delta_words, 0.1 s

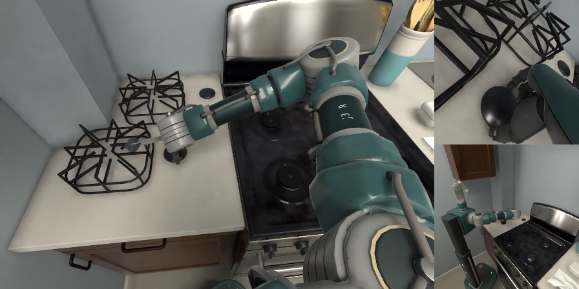R -135 539 394, 0 100 0, -32 0 95, 45, tips 15 6 124, 15 88 125, 6 44 71, -10 40 63, -21 39 57. Base. Head -31 52. Camera 554, 0 79 61, 100 0 0

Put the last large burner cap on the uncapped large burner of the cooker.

R near 35 cw 5 close 16t500505500i501494500m500500498r500500498l501501498 B500500500
